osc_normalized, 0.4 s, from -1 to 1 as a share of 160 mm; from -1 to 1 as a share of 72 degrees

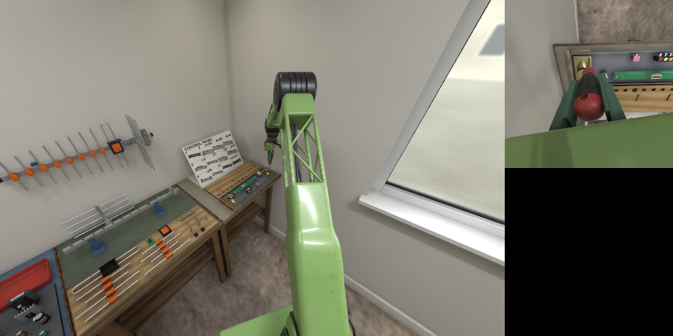R 943 -228 157, 0 0 -100, -72 69 0, 32. Base. Camera 25 170 760, 79 -23 -56, -28 -96 0

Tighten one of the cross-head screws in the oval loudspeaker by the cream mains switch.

[0.000, 0.000, 0.023, 0.000, 0.000, 0.000, 0.99, 0.000, 0.000, 0.000]
